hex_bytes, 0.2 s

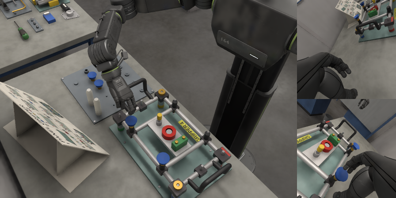R -69 750 616, 0 100 0, 61 0 -79, 50, tips 13 8 104, 20 71 106, 6 71 106, -8 34 55, -18 32 50. L 459 709 185, 0 100 0, 100 0 -9, 32, tips 12 -17 104, 20 -61 106, 5 -62 105, -8 -34 55, -18 -33 50. Base. Camera 943, 1 76 65, 100 -1 0

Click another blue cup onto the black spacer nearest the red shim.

8425A98018027F690860E80080080080080080080080080080080080080080080080080080080080080099A800800800800800800800800800800800800800800800800800800
